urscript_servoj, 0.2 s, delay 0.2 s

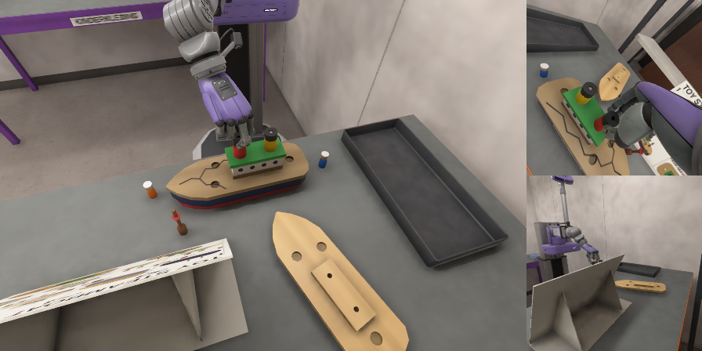R joints 13 88 71 26 -62 -48, 678 -56 170, -1 -2 -100, 88 48 -1, 21, tips 15 30 122, 24 67 123, 6 66 123, -8 28 65, -17 31 57. Torso joints 709. Base. Camera 1102 -80 574, -61 11 -79, 17 99 1
servoj([0.2197, 1.5404, 0.071, 0.4491, -1.0749, -0.8406])
rq_move(196)
set_thumb([0.015, 0.030, 0.122])
set_index([0.024, 0.067, 0.123])
set_middle([0.006, 0.066, 0.123])
set_ring([-0.008, 0.028, 0.065])
set_little([-0.017, 0.031, 0.057])
set_torso([0.709])
set_base([0.000, 0.000, 0.0000])

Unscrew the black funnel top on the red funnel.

servoj([0.2636, 1.5434, 0.170, 0.6398, -1.6211, -1.6802])
rq_move(236)
set_thumb([0.015, 0.042, 0.118])
set_index([0.023, 0.059, 0.121])
set_middle([0.006, 0.060, 0.121])
set_ring([-0.008, 0.028, 0.064])
set_little([-0.016, 0.031, 0.058])
set_base([0.000, 0.000, -0.0001])
